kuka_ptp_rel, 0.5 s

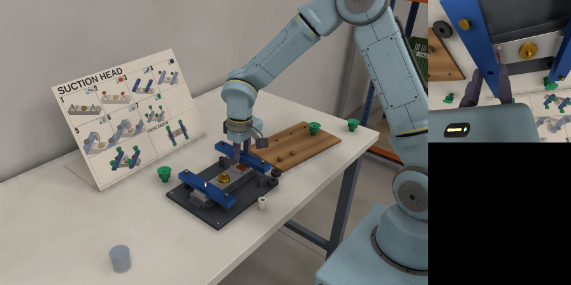R joints 15 31 34 114 -38 49 22, 505 81 949, 0 0 -100, 1 100 0, 29. Torso joints 519. Base. Camera -38 772 1535, 57 -63 -53, -74 -67 0

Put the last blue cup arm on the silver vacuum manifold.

PTP_REL {A1 -0.47, A2 0.83, A3 -0.68, A4 0.32, A5 -0.39, A6 -1.30, A7 0.94}
GRIP(21.6)
